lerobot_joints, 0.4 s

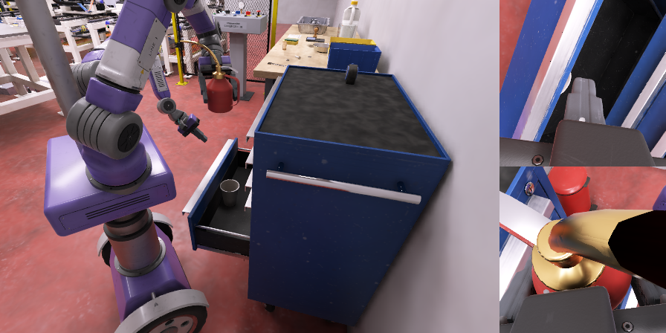R joints -39 39 -1 97 -36 101 159, 350 -73 632, -19 -71 -68, -97 26 0, 80. L joints 45 51 6 128 -38 -34 54, 409 255 304, 61 -28 -74, 67 -32 67, 0. Torso joints 141. Camera 32 -766 925, 43 69 -59, 86 -51 2
{"right_j1.pos": -39.0, "right_j2.pos": 39.3, "right_j3.pos": -0.7, "right_j4.pos": 97.3, "right_j5.pos": -36.5, "right_j6.pos": 100.9, "right_j7.pos": 158.6, "right_grip.pos": 85, "left_j1.pos": 44.6, "left_j2.pos": 51.3, "left_j3.pos": 5.9, "left_j4.pos": 127.9, "left_j5.pos": -37.5, "left_j6.pos": -33.6, "left_j7.pos": 53.7, "left_grip.pos": 0, "t1.pos": 140.5}

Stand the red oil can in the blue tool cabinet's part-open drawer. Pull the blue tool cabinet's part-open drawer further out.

{"right_j1.pos": -39.1, "right_j2.pos": 39.0, "right_j3.pos": -0.7, "right_j4.pos": 97.2, "right_j5.pos": -36.4, "right_j6.pos": 101.3, "right_j7.pos": 158.6, "right_grip.pos": 75, "left_j1.pos": 44.7, "left_j2.pos": 51.0, "left_j3.pos": 6.1, "left_j4.pos": 128.1, "left_j5.pos": -37.3, "left_j6.pos": -33.5, "left_j7.pos": 53.6, "left_grip.pos": 0, "t1.pos": 99.3}
